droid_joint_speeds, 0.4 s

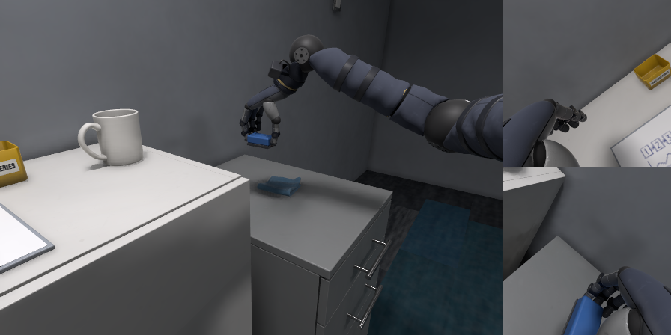R joints 57 60 -33 85 65 -78 7, 612 -438 180, 0 0 -100, 100 9 0, 57, tips 16 10 124, 21 82 125, 4 83 125, -13 77 121, -28 79 109. L joints 117 42 -73 82 81 -99 38, 580 246 447, 0 0 -100, -100 0 0, 96, tips 15 12 123, 21 -106 124, 4 -106 125, -13 -107 122, -28 -104 102. Torso joints 432. Camera 180 142 388, 58 -73 -37, -79 -62 -1

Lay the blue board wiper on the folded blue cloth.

[-0.15, 0.02, 0.02, -0.66, 0.24, 0.36, -0.71, 0.56, 0.000, 0.000, 0.000, 0.000, 0.000, 0.000, 0.000, 0.000, 0.000, 0.000, 0.000, 0.000, 0.000, 0.000, 0.000, 0.00, 0.00, 0.00, 0.00, 0.00, 0.00, 0.00, 0.00, 0.000, 0.000, 0.000, 0.000, 0.000, 0.000, 0.000, 0.000, 0.000, 0.000, 0.000, 0.000, 0.000, 0.000, 0.000, 0.000]
